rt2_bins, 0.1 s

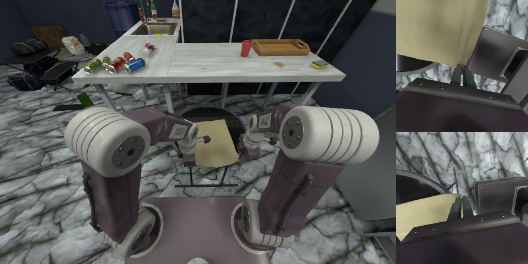R 336 -228 626, 1 0 -100, -100 -10 -1, 8. L 312 31 628, 1 0 -100, -100 -9 -1, 8. Camera 16 -2 1225, 64 -1 -76, -2 -100 0

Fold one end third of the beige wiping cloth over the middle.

0 141 129 133 128 128 128 237 142 129 133 128 128 128 237
